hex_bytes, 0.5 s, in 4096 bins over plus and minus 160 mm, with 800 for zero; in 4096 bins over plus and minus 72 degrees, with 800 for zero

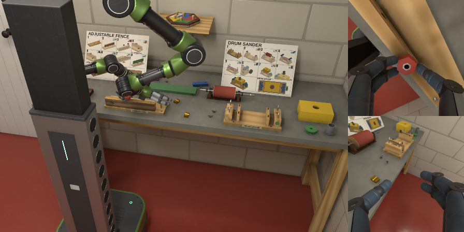R -42 912 1379, 89 45 4, 19 -30 -94, 50, tips 0 -34 145, 12 33 147, -12 33 147. L -266 1011 1560, 0 100 0, 79 0 61, 28, tips 0 25 146, 12 -22 146, -12 -20 146. Base. Camera 1102, 0 59 81, 100 1 0

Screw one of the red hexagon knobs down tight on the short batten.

80080180480080080099380080080080080080080080080081A64D8087FC7FC7FB5278009C07EE80069181080068A80F800800800
